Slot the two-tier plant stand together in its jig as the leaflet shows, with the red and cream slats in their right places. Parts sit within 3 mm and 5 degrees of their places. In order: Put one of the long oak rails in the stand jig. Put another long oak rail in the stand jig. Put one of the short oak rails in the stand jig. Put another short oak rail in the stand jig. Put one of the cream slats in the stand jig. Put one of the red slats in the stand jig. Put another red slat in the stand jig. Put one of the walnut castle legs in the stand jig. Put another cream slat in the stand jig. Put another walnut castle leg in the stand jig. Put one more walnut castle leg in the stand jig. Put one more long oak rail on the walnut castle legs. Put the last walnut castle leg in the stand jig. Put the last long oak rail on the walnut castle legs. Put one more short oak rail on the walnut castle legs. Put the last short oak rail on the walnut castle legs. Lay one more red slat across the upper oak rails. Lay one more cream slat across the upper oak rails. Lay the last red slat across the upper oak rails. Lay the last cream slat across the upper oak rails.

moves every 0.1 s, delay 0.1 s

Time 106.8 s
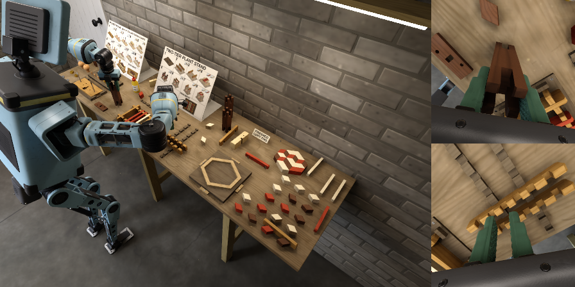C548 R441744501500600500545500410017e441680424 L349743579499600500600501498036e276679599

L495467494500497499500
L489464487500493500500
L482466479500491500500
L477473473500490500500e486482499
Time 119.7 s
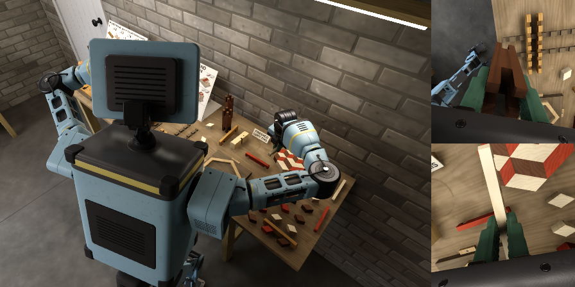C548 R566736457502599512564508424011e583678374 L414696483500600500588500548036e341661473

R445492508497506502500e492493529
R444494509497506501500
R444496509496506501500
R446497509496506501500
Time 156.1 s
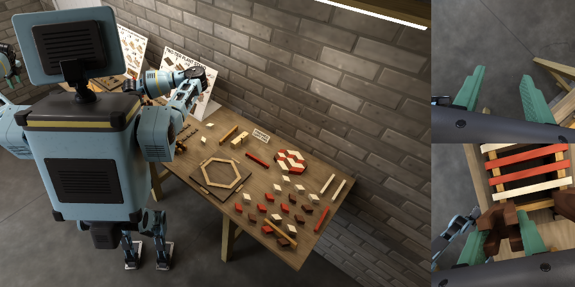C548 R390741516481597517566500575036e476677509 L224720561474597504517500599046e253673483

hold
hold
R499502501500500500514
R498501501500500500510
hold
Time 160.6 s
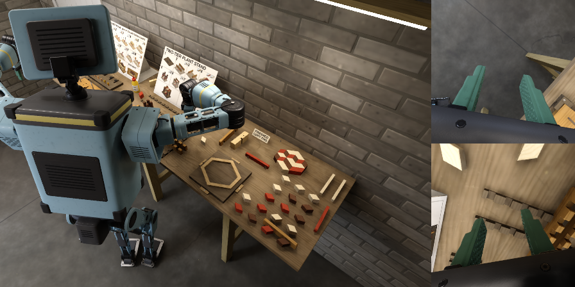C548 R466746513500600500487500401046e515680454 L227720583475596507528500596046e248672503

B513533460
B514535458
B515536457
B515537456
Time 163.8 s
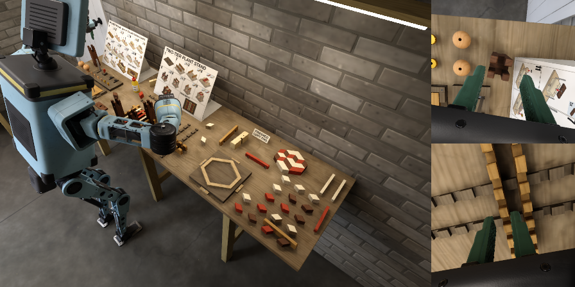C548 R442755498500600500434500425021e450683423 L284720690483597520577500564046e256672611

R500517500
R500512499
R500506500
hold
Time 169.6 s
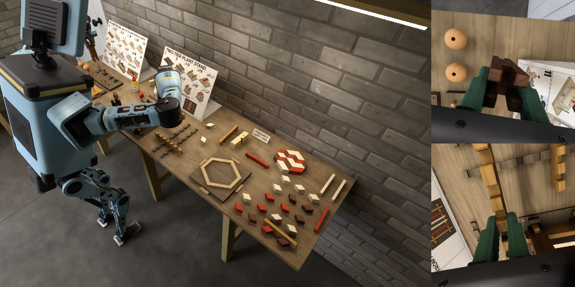C548 R439734527500600500434500424011e453675451 L283730689484597520577499564036e254677611

L519455482
L527462475
L532471468
L535480462e501489500
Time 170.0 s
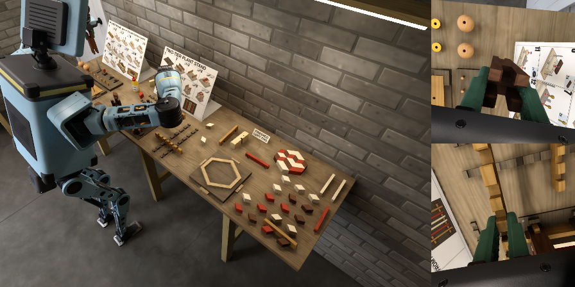C548 R440734527500600500434500424011e453675451 L292712680484597520577499564036e253671610

Re500497501 L537486458
L536491455499503500500
L535494454498508500500
L536497454497515499500
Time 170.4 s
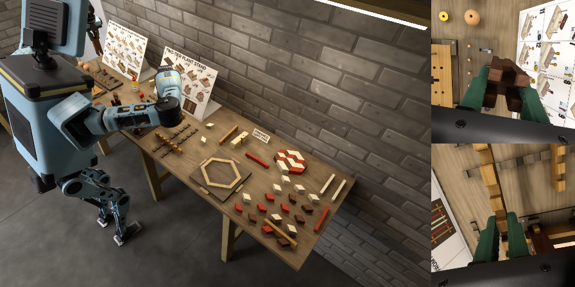C548 R440734527500600500434500424011e453674451 L308706662484597521579500561036e253667610

L538500454496522499500
R500500500 L538504455496525499500
L537507455497526499500e509498502
L536508455498526498500e510498502
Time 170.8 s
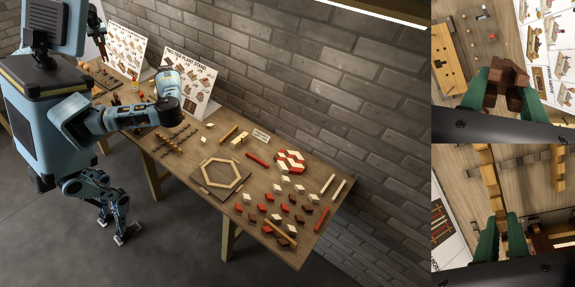C548 R440734527500600500434500424011e453674451 L323706643492597521594501534036e255667610

L536508454498526498500e514499503
L537509453498526499500e517497503
L537510453499526499500
L536508453500526498500
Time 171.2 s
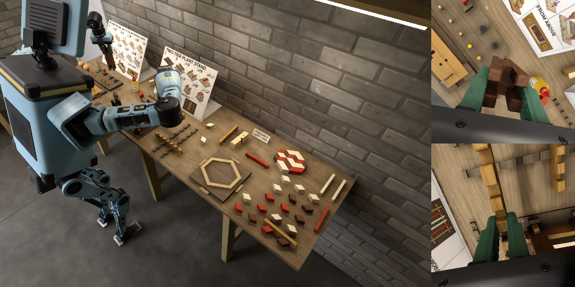C548 R439734527500600500434500424011e453674451 L339710624501598520600500496036e260666611

L533510453501526499500
L533510454502525499500
L533510455502525499500
L532511456503525498500e533498499
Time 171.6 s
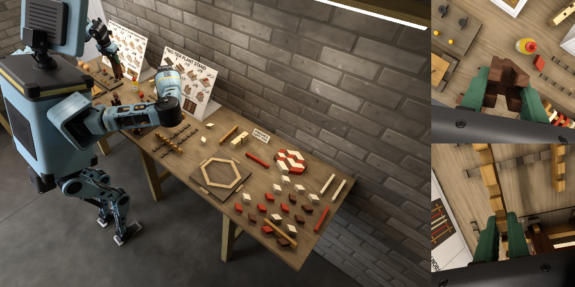C548 R439734527500600500434500424011e453674451 L353714604510597520591499459036e272666613

L531510456503523498500
L530508453502516499500
L530508451501508500500
L529511452
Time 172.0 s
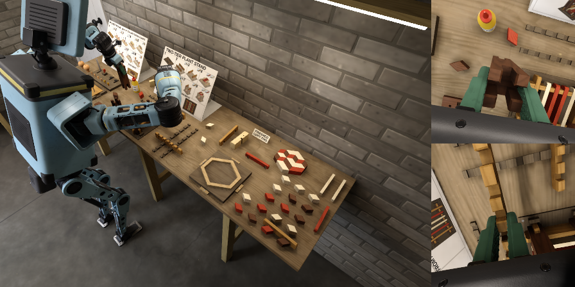C548 R439734527500600500434500424011e453674451 L367718584518596520576500435036e287665612

L526514455e547500486
L522515460e541501485
L518515465
L513515474
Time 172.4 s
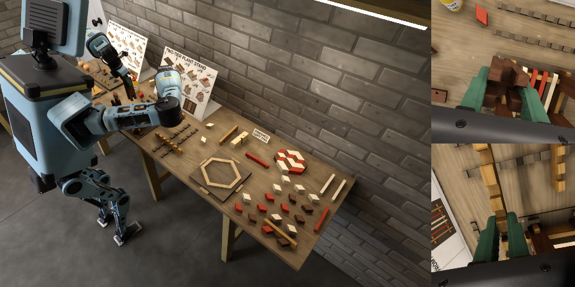C548 R440734527500600500434500424011e453674451 L377724566518596520575500434036e308666606

L509515483
L505509493
hold
L500500500
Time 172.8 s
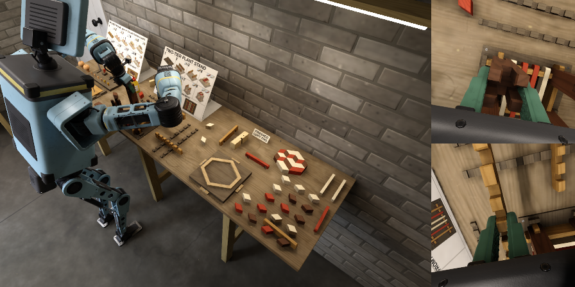C548 R440734527500600500434500424011e453674451 L381729559518596520575500434036e317668602

hold
hold
L499504500500501500500
L498507501
L498506501
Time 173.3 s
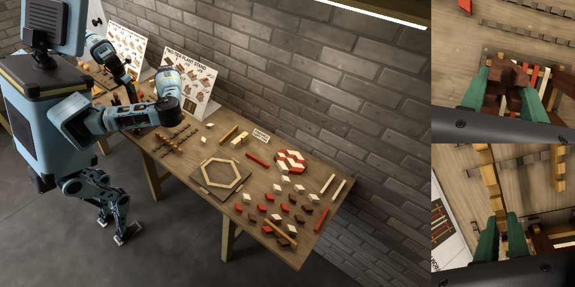C548 R440734527500600500434500424011e453674451 L381730559518596520575500434036e316669602

hold
hold
hold
L499501500
L499503499
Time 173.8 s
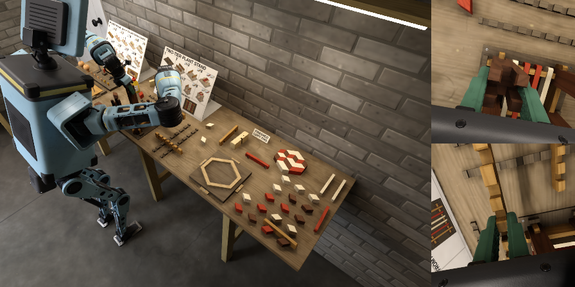C548 R440734527500600500434500424011e453674451 L380731559518596520575500434036e316670603

L500507499
L500509500
hold
L499502500
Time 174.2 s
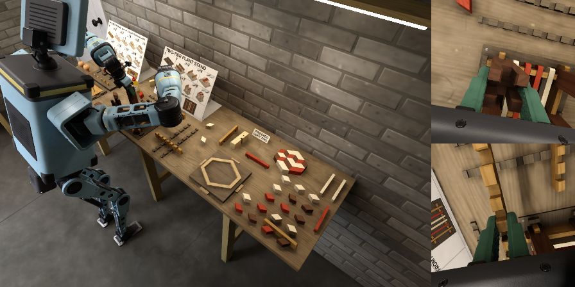C548 R440734527500600500434500424011e453674451 L380734559518596520575500434036e316671603

hold
hold
L500507500
L499514500
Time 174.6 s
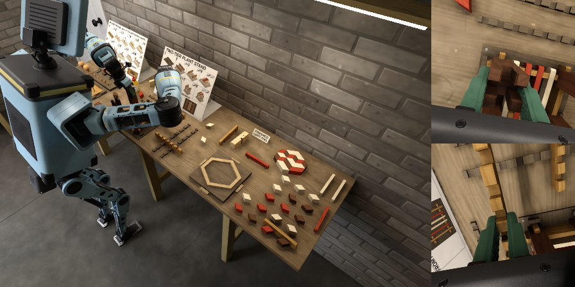C548 R440734527500600500434500424011e453674451 L380734559519596520575499434036e316672603

L499517500
L499515500
L499509500
hold
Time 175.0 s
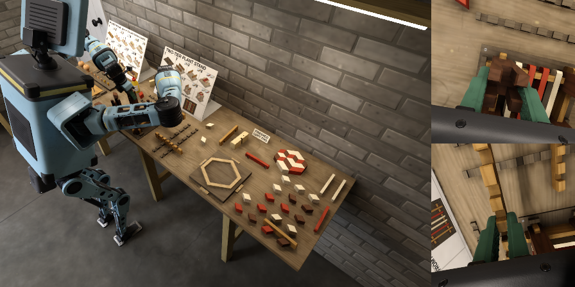C548 R440734527500600500434500424011e453674451 L380741559519596520575499434036e317675603

hold
L499501500500500501514
L499500500500500501510
hold
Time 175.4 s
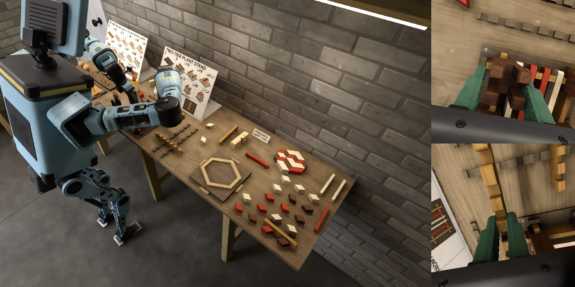C548 R439734527500600500434500424011e453674451 L380741559518596520575500434048e317676603

L501497499
L501487499
L501475500
L500466501499498500500
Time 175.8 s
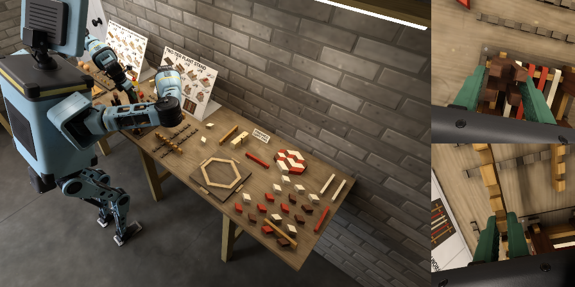C548 R440734527500600500434500424011e453674451 L380737559518596520575500434046e317675603

L500465503498495499500
L501474512496487499500
L503487522494479499500e489495505
L505497529492473499500e487500507
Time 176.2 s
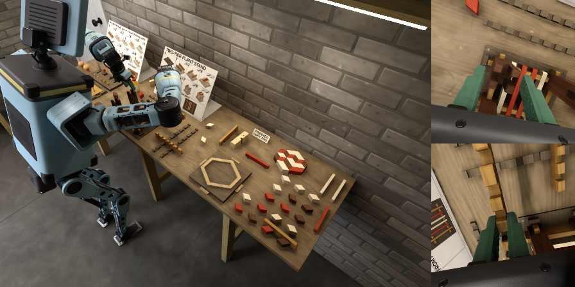C548 R439734526500600500434500424011e453674451 L380725563516597518583496445046e314668603

R499499502 L507501533492470499500
R493494507 L507503534492469499500
R486488514 L506503534492469499500
R477482520 L507504534493470500500
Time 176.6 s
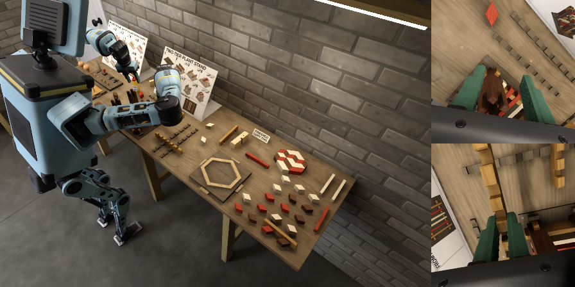C548 R438732528500600500434500425011e453673452 L383725577511599512599491487046e310670606

R470479525 L507506533494470500500
R464478526500500499500 L508508533494469501500
R461478526e489484537 L507510534494469501500
R457478524e487483536 L507511533495469502500
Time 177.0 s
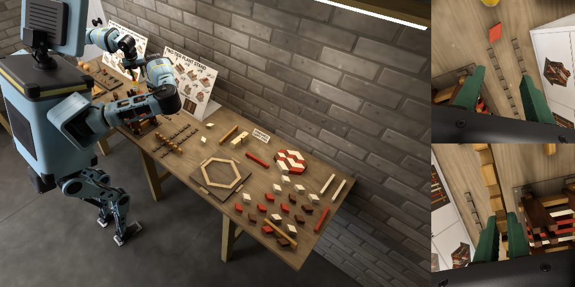C548 R424724539501600500434500424011e451669465 L386728591506600506594493533046e308673607

R455480521e485485536 L507511532496470502500
R455485517e485487532 L506510528496473502500
R457492513 L504508523497477502500
R461503507 L502504514499486501500
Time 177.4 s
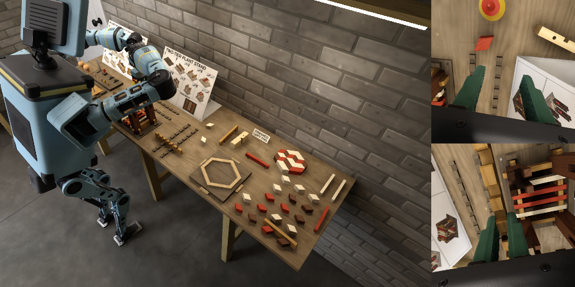C548 R405716547501600500434501425011e445663480 L389733604501600500572499570046e311676606

R468513501
R480518498
R491518498
R498511499 L501500500
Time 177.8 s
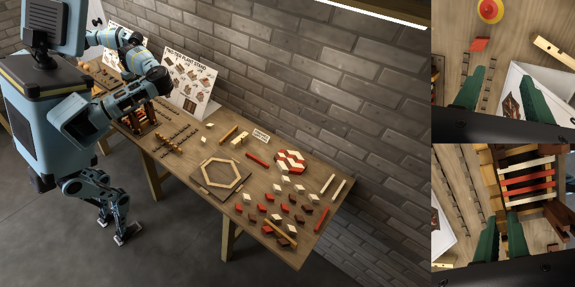C548 R393722548501600500434501425011e441663487 L389733606500600500566500575046e312677606

hold
R500500500
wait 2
R500502500
R501503500
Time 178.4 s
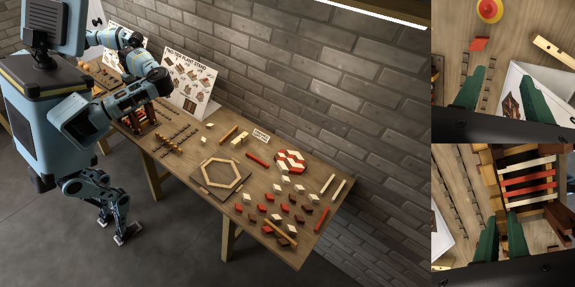C548 R393723548501600500434500425011e441665488 L389733606500600500566500575046e312677606

R501503500
hold
R500500500
hold
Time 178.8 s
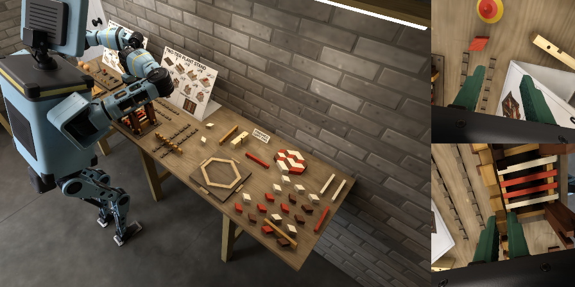C548 R393725548501600500434500425011e441665488 L389733606500600500566500575046e312677606

hold
R500501500
R500503500
R500506500
R500508500
R500506500
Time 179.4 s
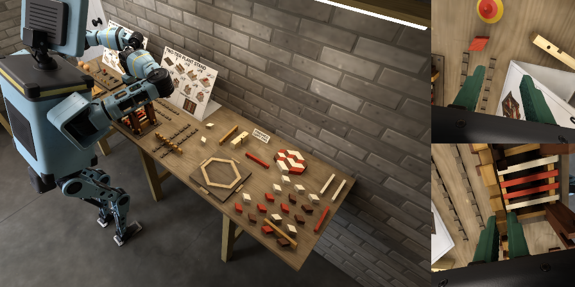C548 R393726548501600500434501424011e441666488 L389733606500600500566500575046e312677606

hold
hold
R500507500
R500514500
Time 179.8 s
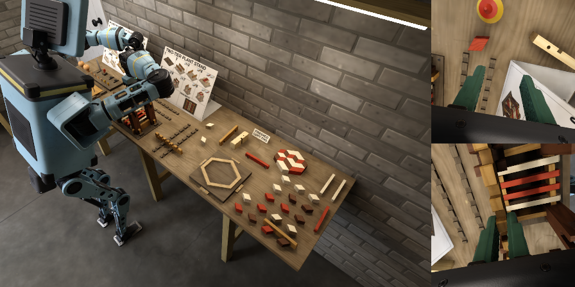C548 R393728548501600500434501425011e441667488 L389733606500600500566500575046e312677606

R500517499
R500515499
R501509500
R501503500
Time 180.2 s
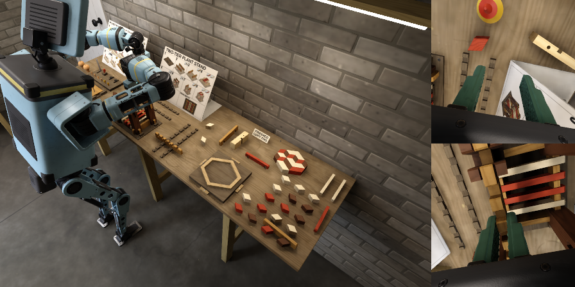C548 R393734548501600500434500424012e442670488 L389733606500600500566500575046e312677606

R500501500
hold
R500501500500500500514
R500500500500500500510
R500498500
